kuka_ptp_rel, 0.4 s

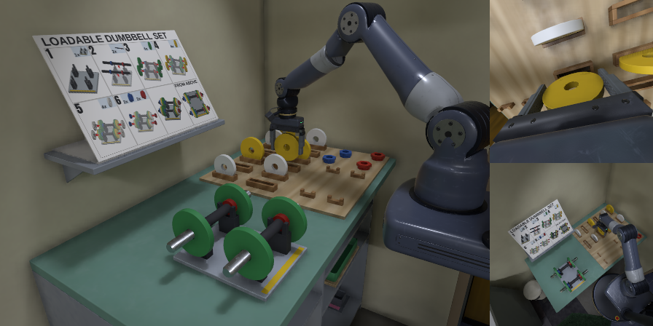R joints 19 57 64 0 60 -109, 582 -194 97, 0 0 -100, 100 1 0, 101. Torso joints 550. Base. Camera 29 863 517, 53 -76 -37, -83 -56 -3

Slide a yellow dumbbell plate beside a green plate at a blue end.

PTP_REL {A1 -0.65, A2 -6.25, A3 0.64, A4 0.03, A5 5.62, A6 0.60}
GRIP(92.3)
